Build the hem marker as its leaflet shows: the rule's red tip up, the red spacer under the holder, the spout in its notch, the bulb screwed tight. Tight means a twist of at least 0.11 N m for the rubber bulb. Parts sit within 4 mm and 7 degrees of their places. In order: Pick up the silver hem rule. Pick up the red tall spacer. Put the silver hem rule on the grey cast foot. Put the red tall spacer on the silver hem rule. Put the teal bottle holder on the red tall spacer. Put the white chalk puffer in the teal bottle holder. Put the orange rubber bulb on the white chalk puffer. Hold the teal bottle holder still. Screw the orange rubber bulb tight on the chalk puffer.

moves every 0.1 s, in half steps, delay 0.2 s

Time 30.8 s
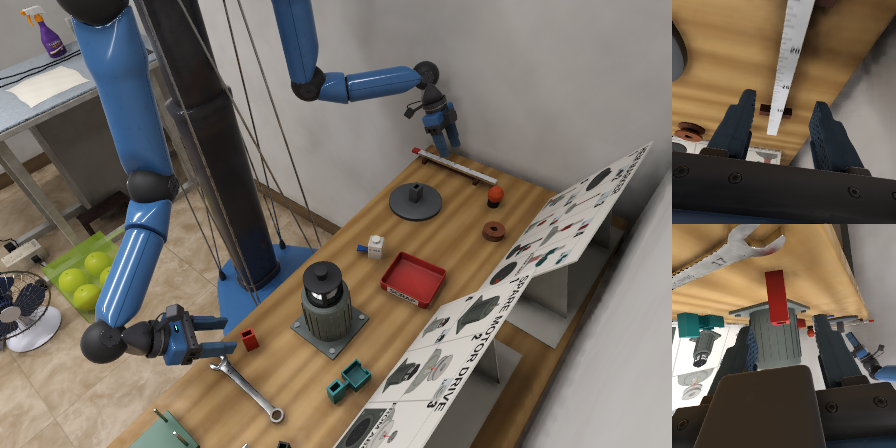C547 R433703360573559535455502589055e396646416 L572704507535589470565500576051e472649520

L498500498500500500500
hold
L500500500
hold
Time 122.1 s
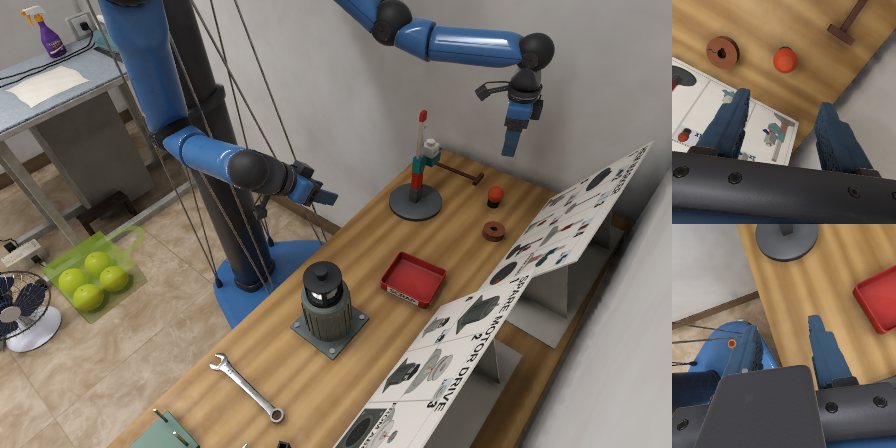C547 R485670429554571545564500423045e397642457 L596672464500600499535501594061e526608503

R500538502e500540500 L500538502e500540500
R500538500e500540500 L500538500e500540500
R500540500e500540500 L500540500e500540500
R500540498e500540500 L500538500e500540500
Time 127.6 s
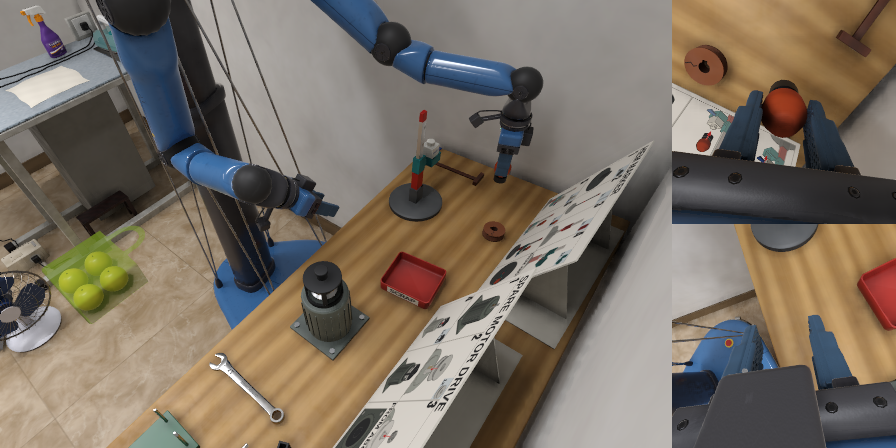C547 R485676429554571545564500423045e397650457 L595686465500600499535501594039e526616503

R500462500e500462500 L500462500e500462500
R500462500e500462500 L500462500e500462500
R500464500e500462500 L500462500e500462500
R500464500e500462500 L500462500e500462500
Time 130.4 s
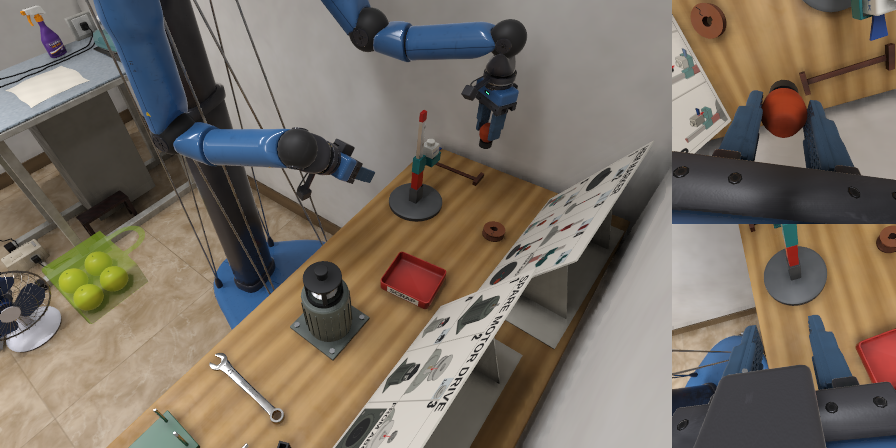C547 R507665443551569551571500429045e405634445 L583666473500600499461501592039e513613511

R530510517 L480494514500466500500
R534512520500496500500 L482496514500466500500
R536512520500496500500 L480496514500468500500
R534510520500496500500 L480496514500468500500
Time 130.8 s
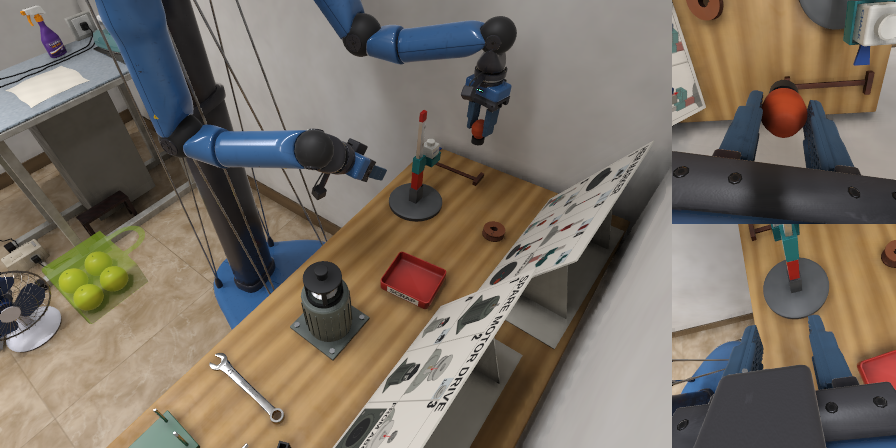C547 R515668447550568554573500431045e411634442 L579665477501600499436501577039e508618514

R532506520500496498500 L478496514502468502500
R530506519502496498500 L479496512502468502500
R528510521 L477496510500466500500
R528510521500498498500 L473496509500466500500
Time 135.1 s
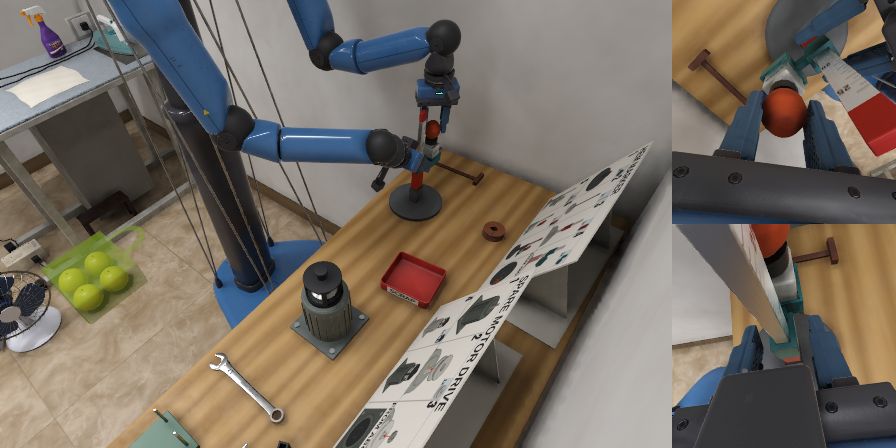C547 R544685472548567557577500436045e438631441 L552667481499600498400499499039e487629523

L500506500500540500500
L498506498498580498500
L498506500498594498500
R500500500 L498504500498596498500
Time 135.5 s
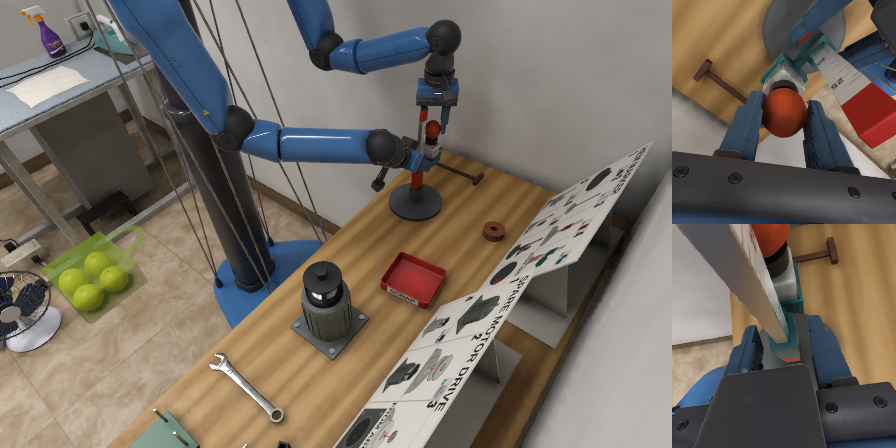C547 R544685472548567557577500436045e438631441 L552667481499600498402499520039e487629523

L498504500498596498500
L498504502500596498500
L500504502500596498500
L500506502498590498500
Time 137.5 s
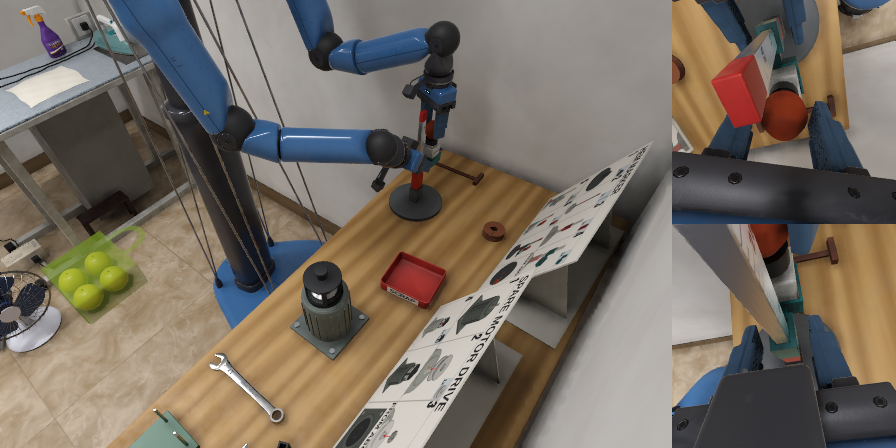C547 R544685472548567557577500436045e438631441 L551668481499600497450502587049e486629523

L500500500502402502500
L502500502502404502500
L502500502502410500500
L500500500500444500500
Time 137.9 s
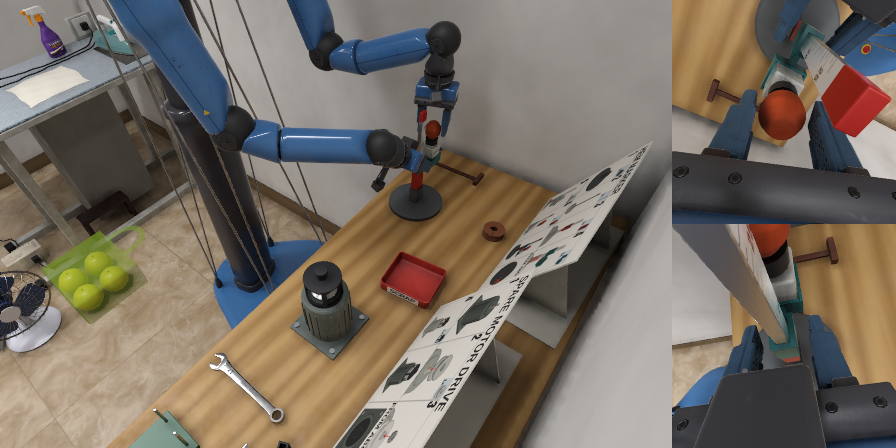C547 R544686472548567557577500436045e438631441 L552668481499600498404499529049e486629523

L498498500500482500500
hold
L500500500
R500500500500500500460
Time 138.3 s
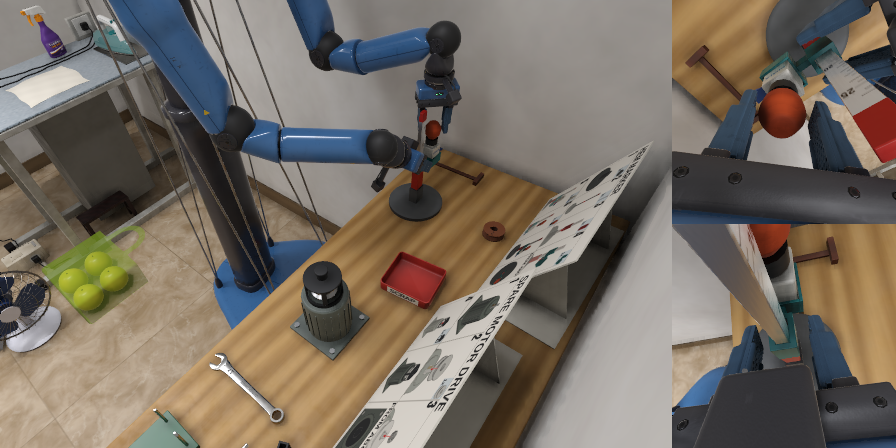C547 R544685472548567557577500436045e438631441 L552668481499600498400499495049e486629523

R500500500500500500460
R500500500500500500460
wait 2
R500498502500500500467
hold
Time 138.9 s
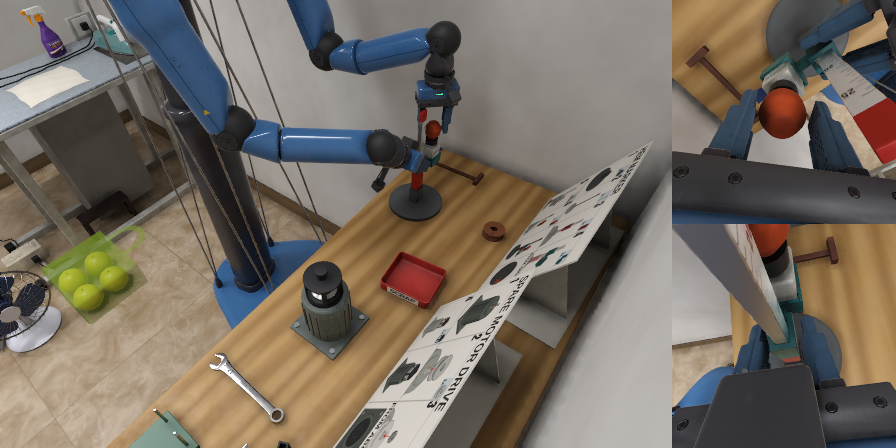C547 R544686472548567557577500436026e438631441 L552668481499600498400499496049e486629523

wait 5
L500500500500500500497
hold
hold
hold
L500498500500500500497
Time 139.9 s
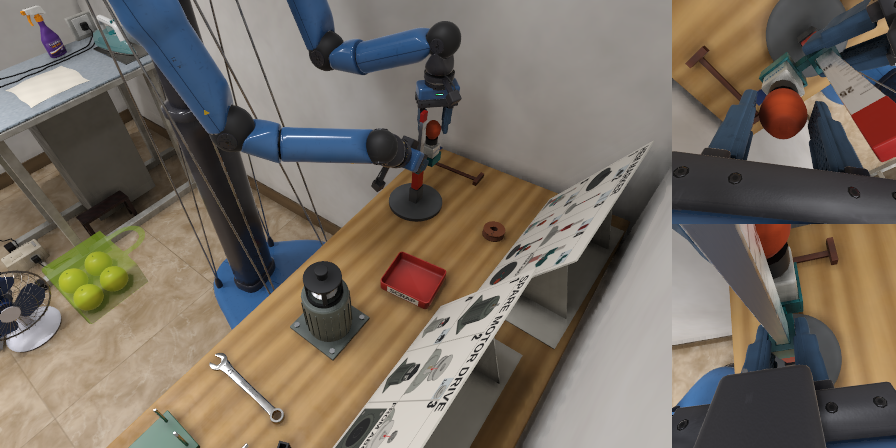C547 R544685472548567557577500436021e438631441 L552668481499600498400499496049e486629523

L500498500500500500497
L500500500500500500497
L500500502500500500497
L500500502500500500497
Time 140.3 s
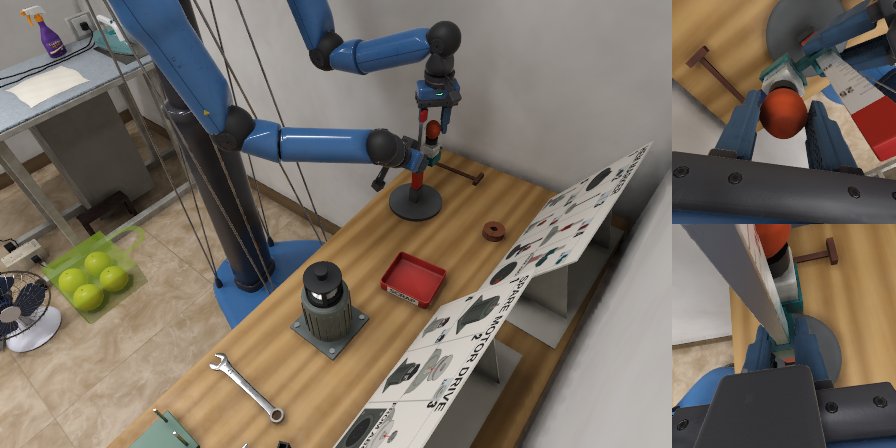C547 R544685472548567557577500436021e438631441 L552668481499600499400499496043e487629523

hold
L500500500500522500497
L500500500498562498500
L498500500498588498500
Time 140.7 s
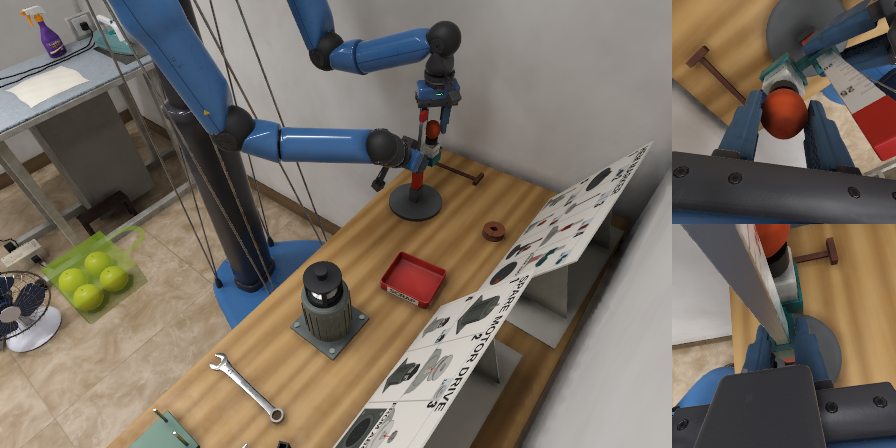C547 R544685472548567557577500436021e438631441 L552668481499600498400499496040e487629523

L498500502498596498500
L500500502498598498500
R500502500 L500500500498598500500
L498500500498596500500
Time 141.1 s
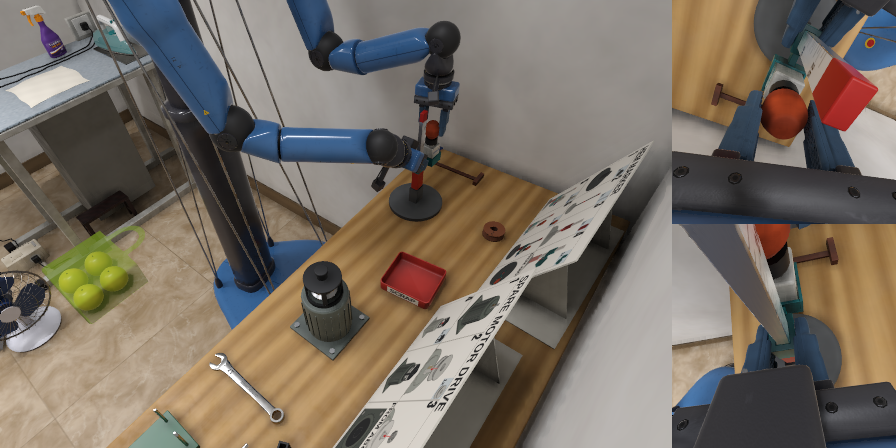C547 R544685472548567557577500436021e438631441 L552668481499600498415501552040e486629523

L498500500498596498500
L500500500500574498500
L500500500500536500500
hold
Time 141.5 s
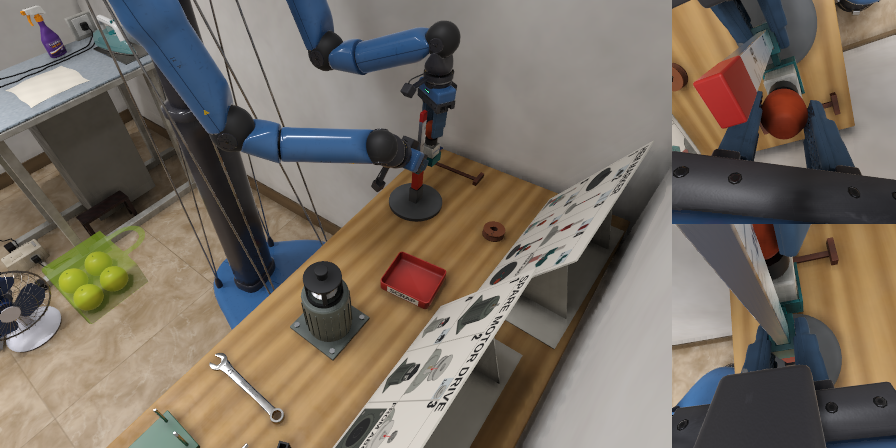C547 R544685472548567557577500436021e438631441 L551668482499600497473503596040e486629523

hold
L500500500500498500509
hold
hold
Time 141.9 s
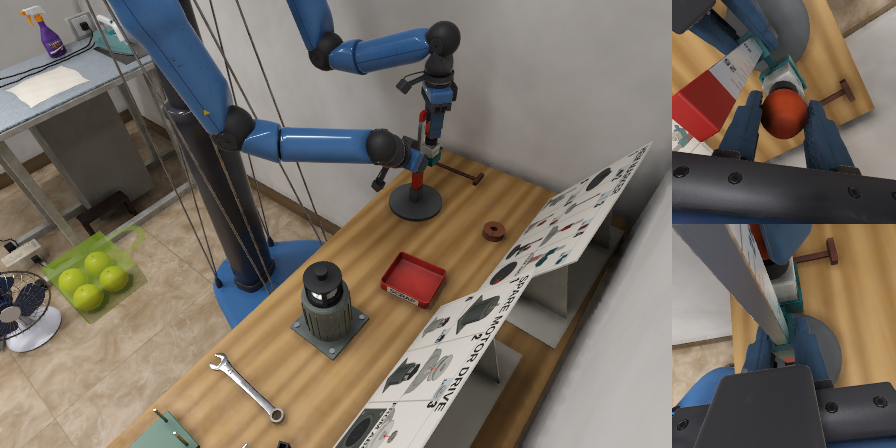C547 R544685472548567557577500436021e438631441 L551668482498600497489503599040e486629523

hold
hold
hold
L500500500500494500500
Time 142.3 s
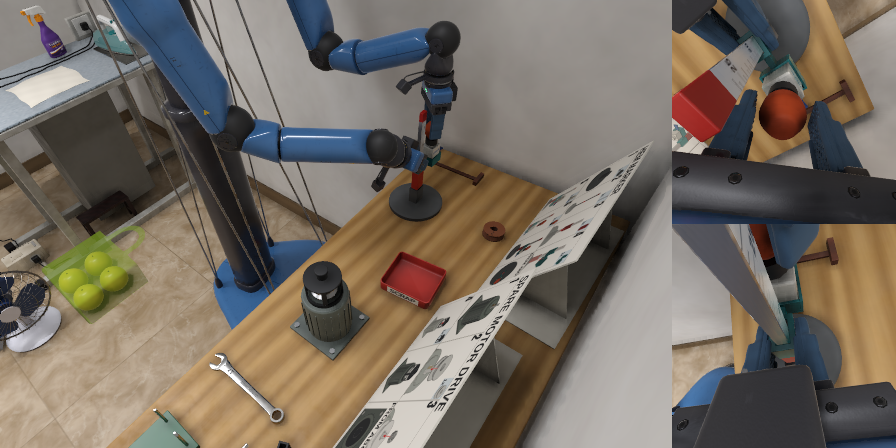C547 R544685472548567557577500436021e438631441 L551668482498600497488503599049e486629523

L500500500500460500500
L502500502502422500500
L502500502502406502500
L500498500502404502500
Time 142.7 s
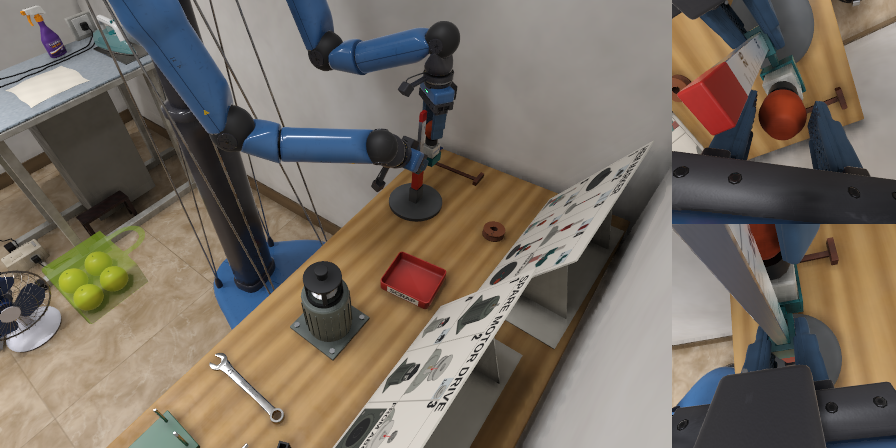C547 R544685472548567557577500436021e438631441 L551668482499600497467502594049e486630523

L500498498502402502500
L500498498502402502500
L500500500502404502500
L500500500502410502500
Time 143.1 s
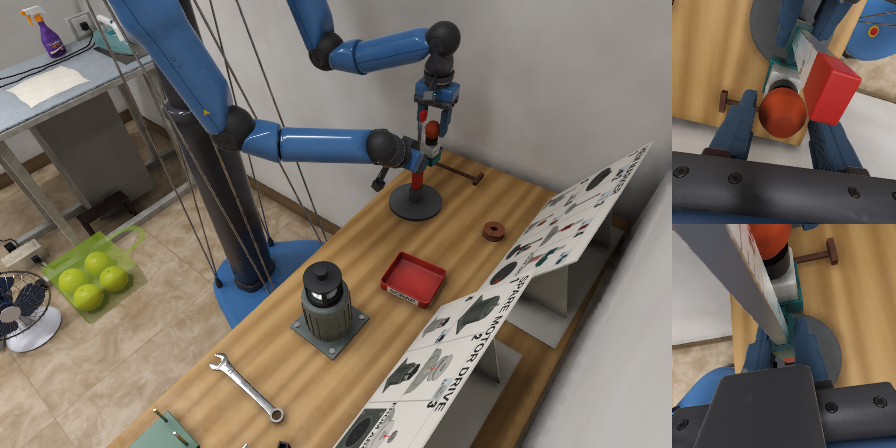C547 R544685472548567557577500436021e438631441 L552668481499600498411500546049e486629523

L500500500500444500500
hold
L500500502500498500500
L500500500500500500497
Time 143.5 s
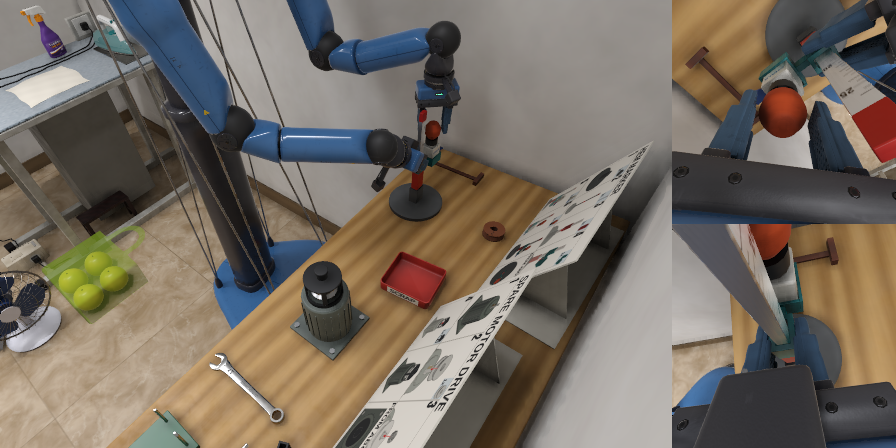C547 R544685472548567557577500436021e438631441 L552668481499600498400499496049e486629523

L500500500
hold
hold
L500500500500500500497
L500500500500500500497
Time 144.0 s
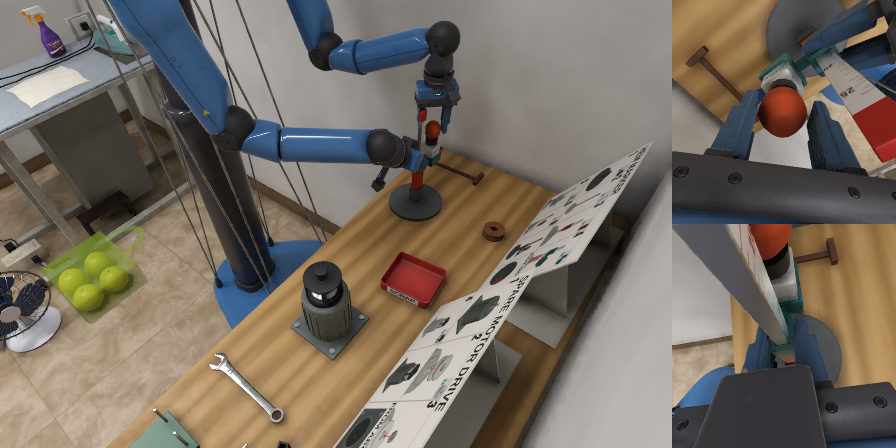C547 R544685472548567557577500436021e438631441 L552668481499600498400499496046e486629523

L500500500500500500497
L500500500500500500497
L500500500500500500497
hold
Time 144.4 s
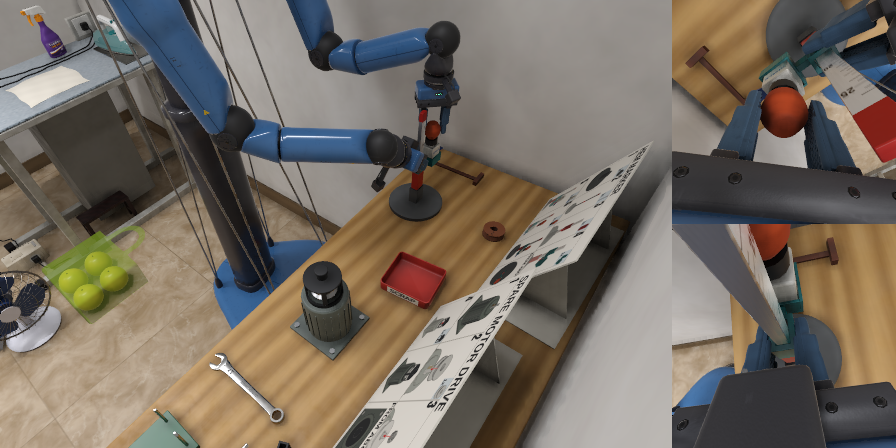C547 R544685472548567557577500436021e438631441 L552668481499600498400499495041e486629523

L500500500500506500497
L500500500500542500500
L500500500500580500500
L500500500498594498500
L500500500498596498500
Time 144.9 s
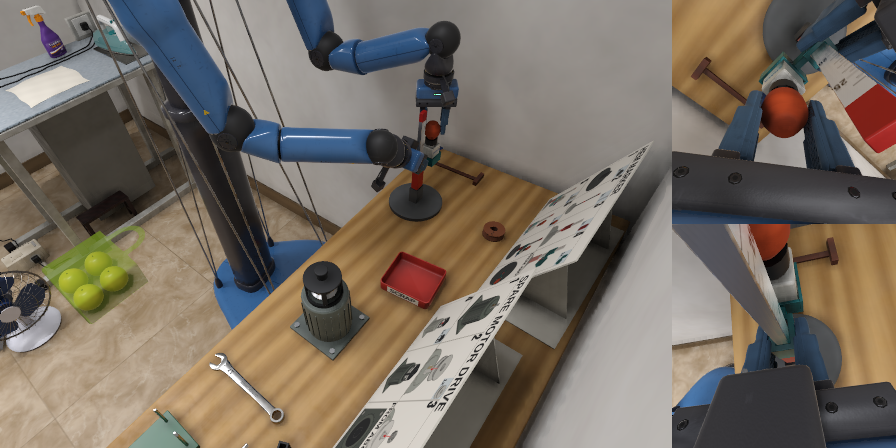C547 R544685472548567557577500436021e438631441 L552668481499600498402499518040e486629523

L500500500498596498500
L500500500498598498500
L500500500498598498500
L500502500498590500500
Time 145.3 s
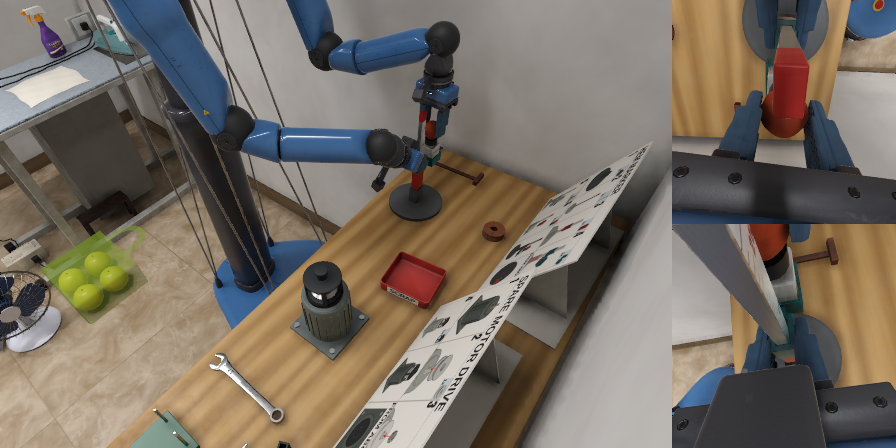C547 R544685472548567557577500436021e438631441 L551668482499600498440502580040e486629523

L500500500500556500500
hold
hold
L500500500
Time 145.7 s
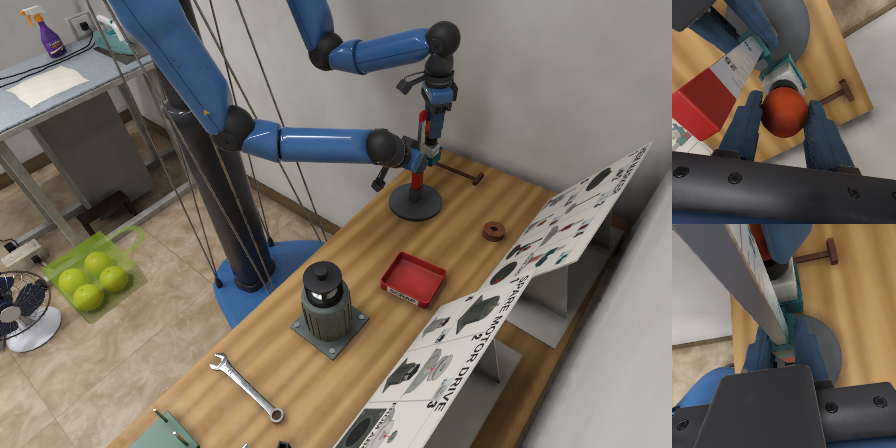C547 R544685472548567557577500436021e438631441 L551668482499600498489502599040e486629523

L500500500500500500509
hold
hold
hold
L500500500500492500500
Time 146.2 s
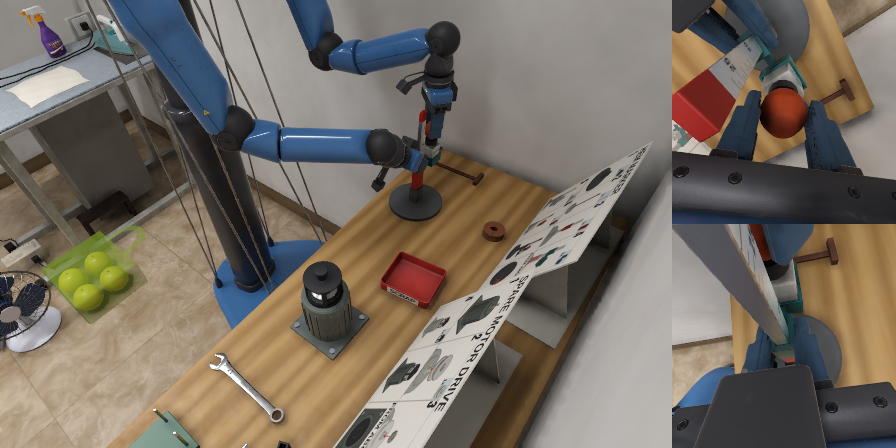C547 R544685472548567557577500436021e438631441 L551668482499600498489502599049e486629523

L500500500500458500500
L500500500500422502500
L500500500502406502500
L500498500502404502500
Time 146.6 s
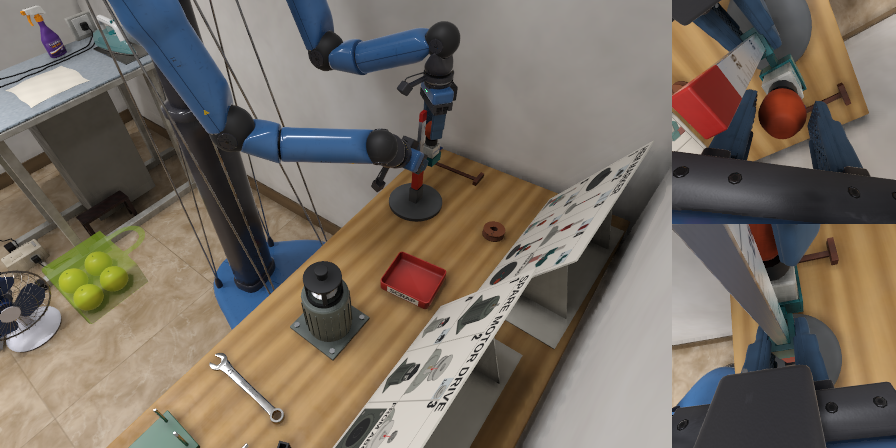C547 R544685472548567557577500436021e438631441 L551668482499600497475502597049e486629523

L500498500502404502500
L500500500502402502500
L500500500502402502500
L500500500502410502500
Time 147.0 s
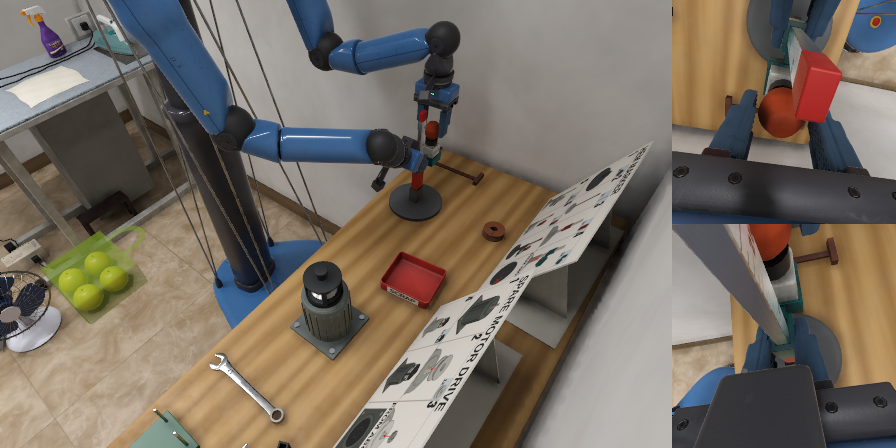C547 R544685472548567557577500436021e438631441 L551668481499600498416500555049e486629523

L502500500500446500500
L502500500500482500500
L500500500
L500500500500500500497
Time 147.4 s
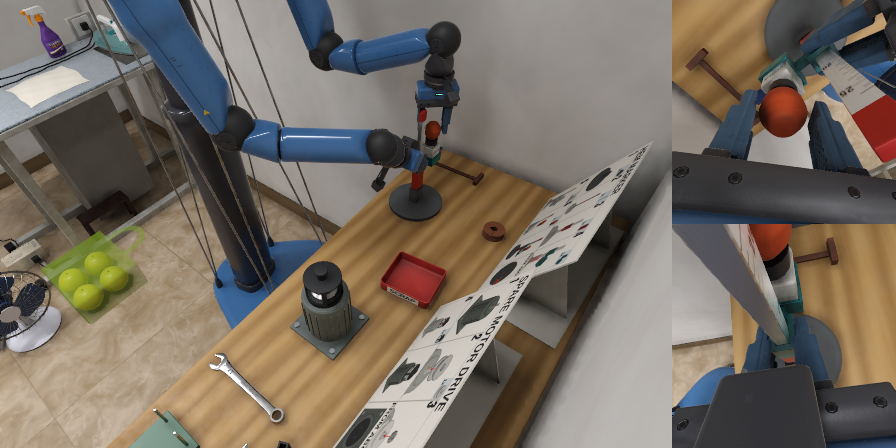C547 R544685472548567557577500436021e438631441 L552668481499600498400499497049e486629523

hold
hold
hold
hold
L500500500500500500497
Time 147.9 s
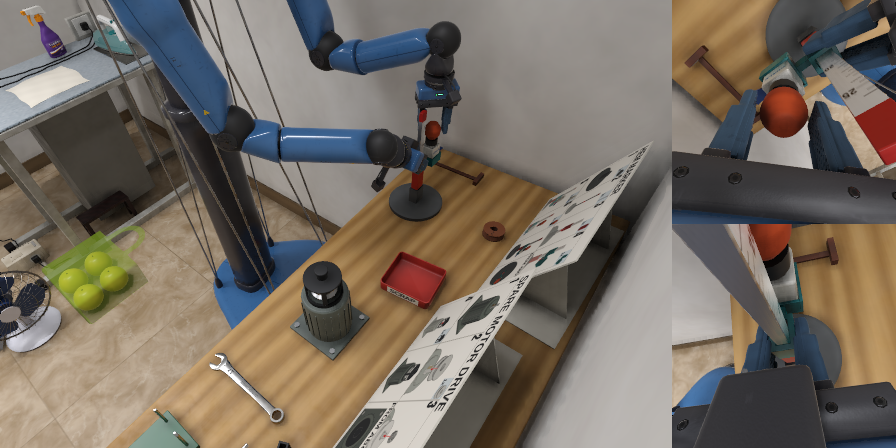C547 R544685472548567557577500436021e438631441 L552668481499600498400499495046e486629523

hold
L500500500500500500497
hold
L500500500500500500497
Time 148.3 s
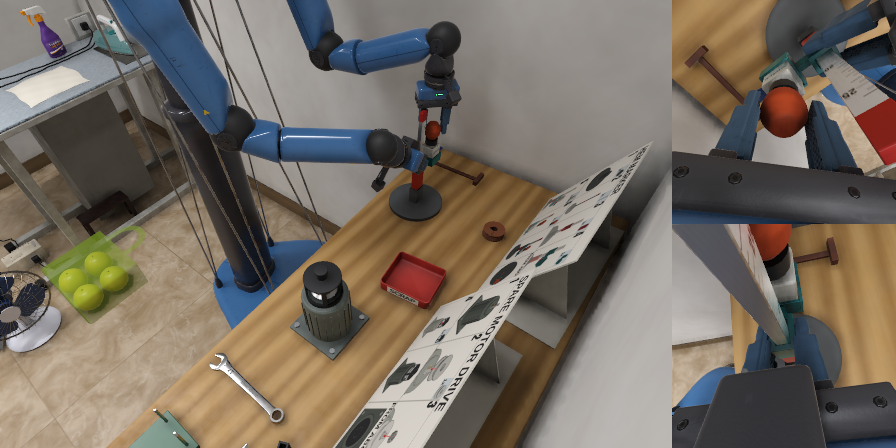C547 R544685472548567557577500436021e438631441 L552668481499600498400499495041e486629523

hold
L500500500500500500497
L500500500500508500500
L500500498500542498500
L500500498498578498500
L498500500498594498500
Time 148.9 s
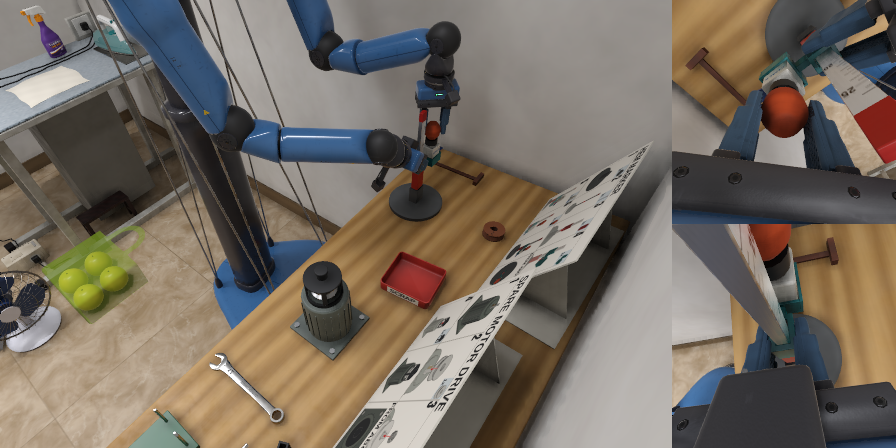C547 R544685472548567557577500436021e438631441 L552668481499600498400499502040e486629523

L498500502498598498500
L498500502498598500500
L500500500498596500500
L500500500498596498500
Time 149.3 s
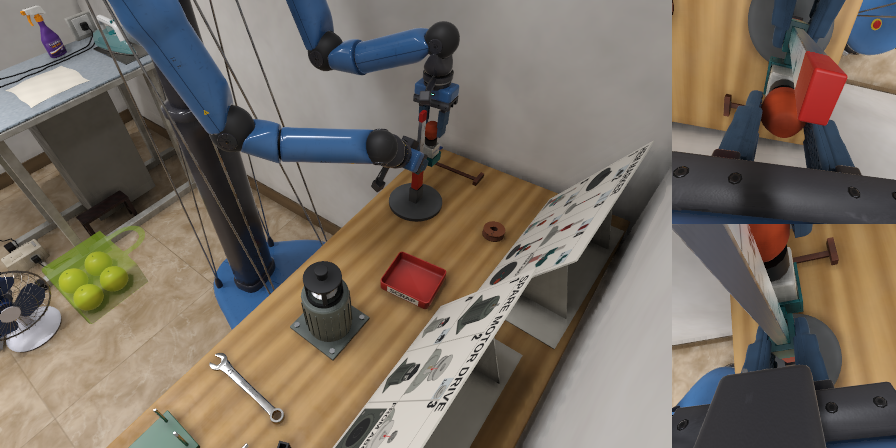C547 R544685472548567557577500436021e438631441 L551668481499600497426501568040e486630523

L500500500498590498500
L500500500500556500500
hold
L500500500500502500500
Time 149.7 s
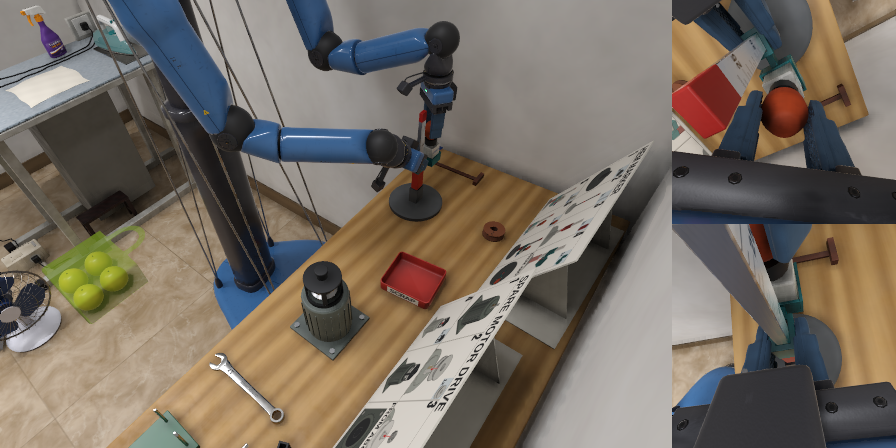C547 R544685472548567557577500436021e438631441 L551669482499600497488503599040e486629523

hold
L500500500500500500509
hold
hold
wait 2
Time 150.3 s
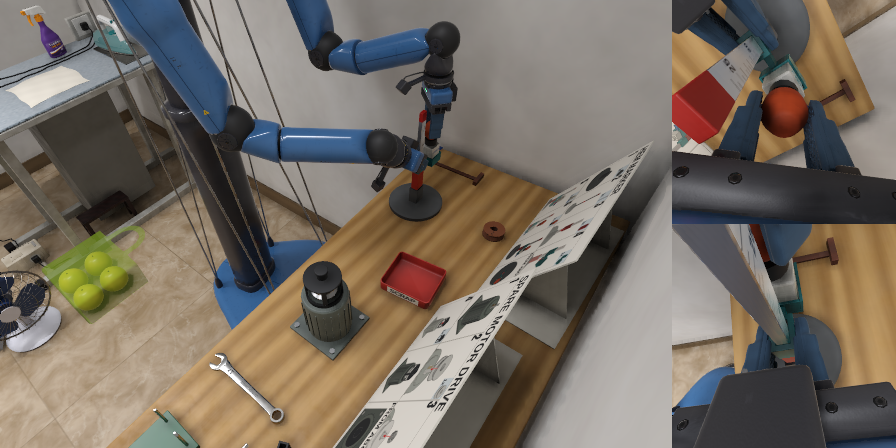C547 R544685472548567557577500436021e438631441 L551669482499600497489503599040e486629523

hold
L500500500500494500500
L500500500500458500500
L502500500502420502500
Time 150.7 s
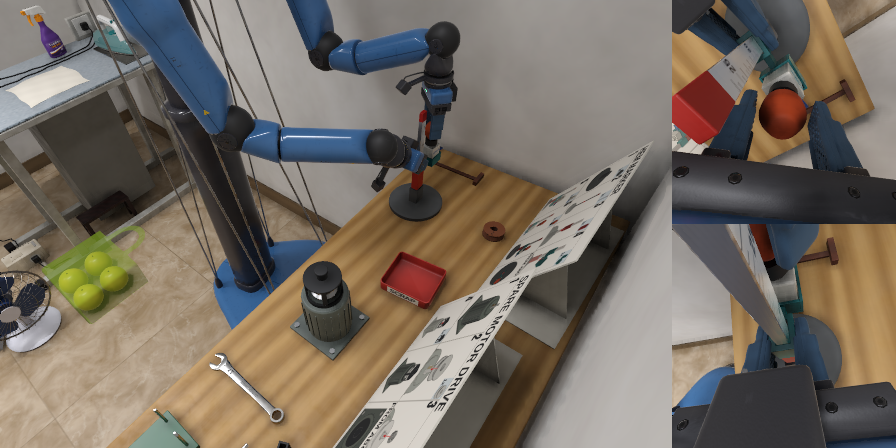C547 R544685472548567557577500436021e438631441 L551669482499600497488502599049e486629523

L502500500502406502500
L500500502502404502500
L500500502502404502500
L502498500502402502500
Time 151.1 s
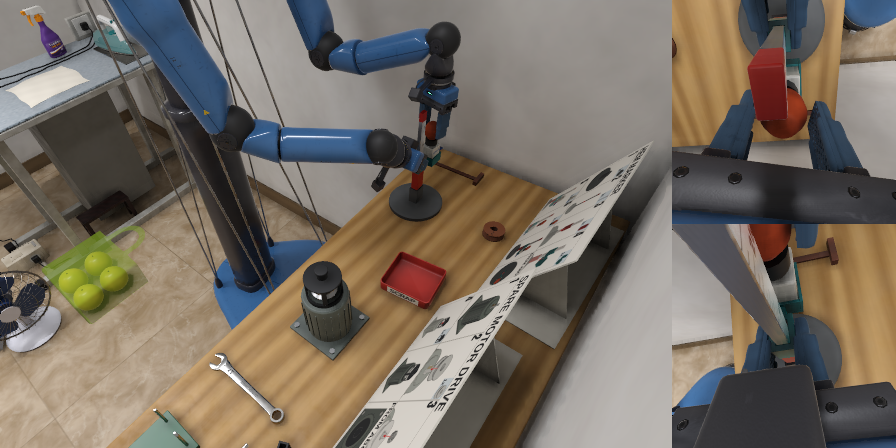C547 R544685472548567557577500436021e438631441 L551669482499600498428501569049e486629523

L502498500502402502500
L500500500502410500500
L500500500500446500500
L500500500500482500500
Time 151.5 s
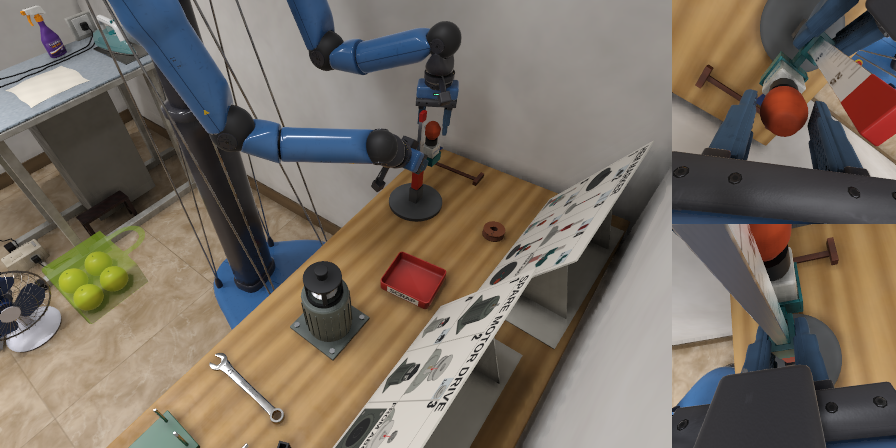C547 R544685472548567557577500436021e438631441 L552669482499600498401499511049e487629523

hold
L500500500500500500497
hold
hold
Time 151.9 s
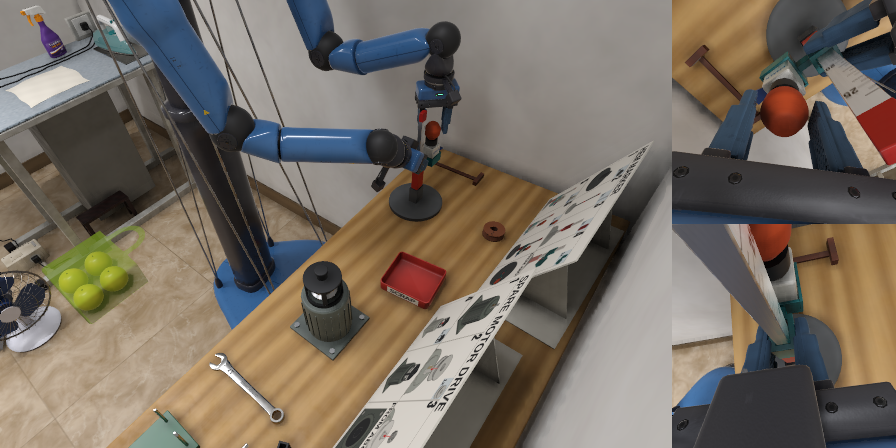C547 R544685472548567557577500436021e438631441 L552669482499600498400499495049e486629523

L500500500500502500497
hold
L500500500500500500497
hold
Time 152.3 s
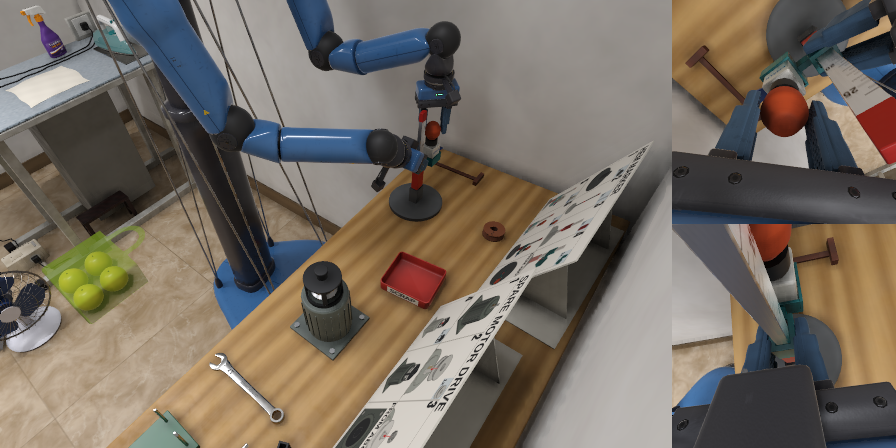C547 R544685472548567557577500436021e438631441 L552669482499600498400499496043e486629523

L500500500500500500497
hold
L500500500500500500497
L500500500500506500500
L500500498500542500500
L500500498498578500500
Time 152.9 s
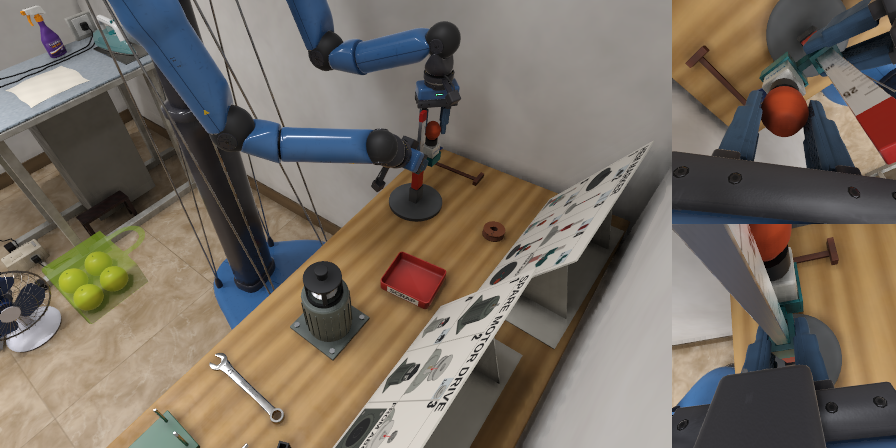C547 R544685472548567557577500436021e438631441 L552669482499600498400499496040e486629523

L500500500498594498500
L500502500498596498500
L500502500498596498500
L498502500498598498500
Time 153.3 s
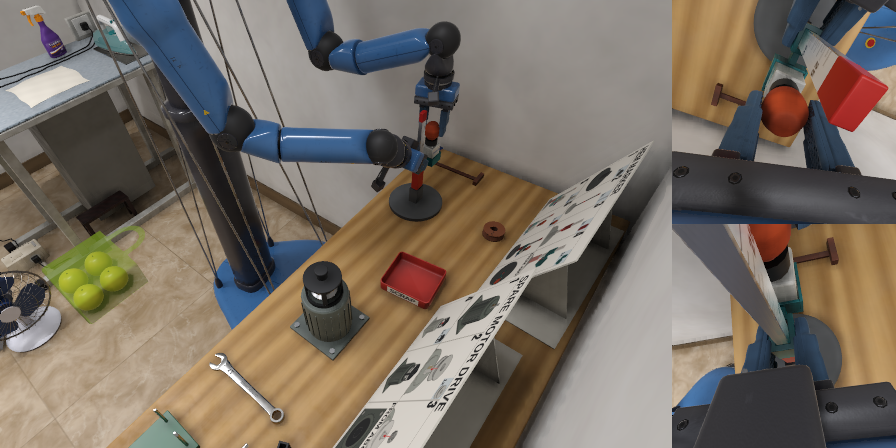C547 R544685472548567557577500436021e438631441 L552669481499600498415501552040e486629523

L498502500498598498500
L498502500500590500500
L498502500500554500500
L500502500500518500500
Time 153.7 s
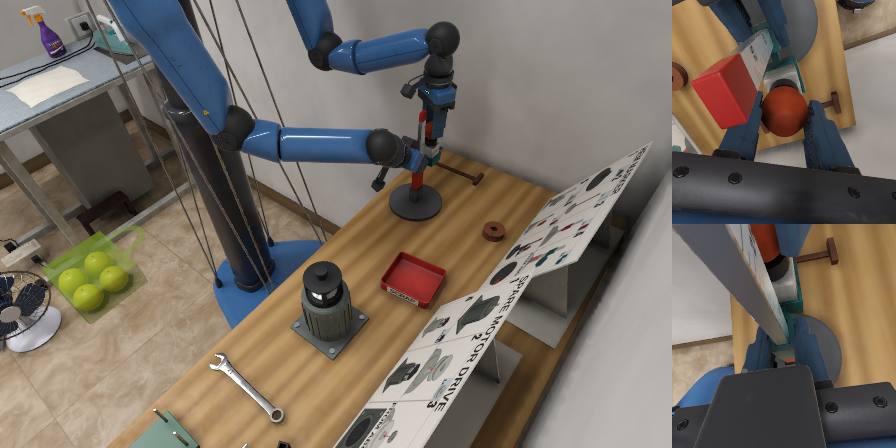C547 R544685472548567557577500436021e438631441 L551669482499600497481502598040e486629523

hold
hold
L498502500500500500509
hold
hold
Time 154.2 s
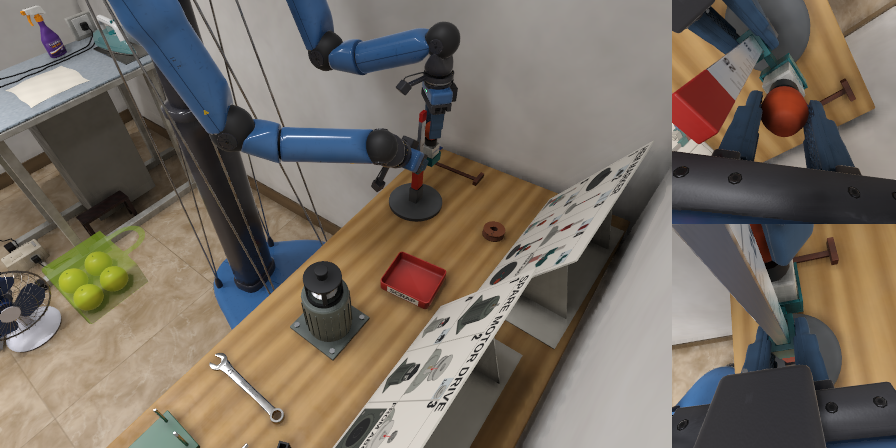C547 R544685472548567557577500436021e438631441 L551669482499600497489503599040e486629523

L500502500
hold
hold
L500498500500492500500
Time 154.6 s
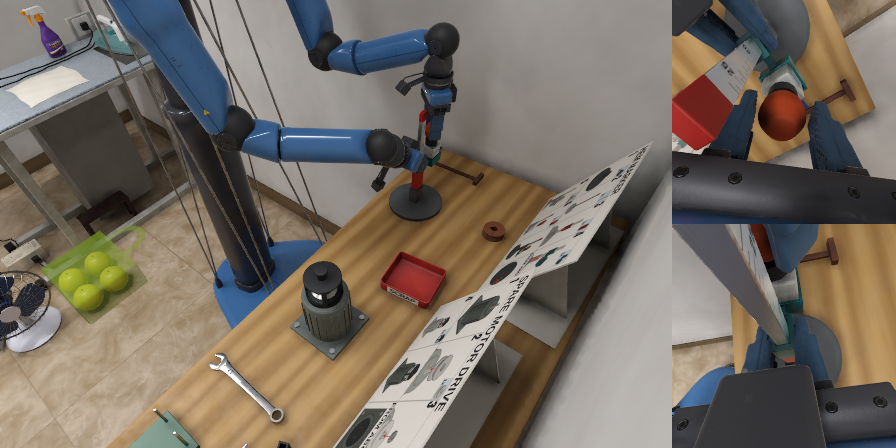C547 R544685472548567557577500436021e438631441 L551669482499600497489503599049e486630523

L500498500500458502500
L502500500502420502500
L502500500502406502500
L500498500502404502500
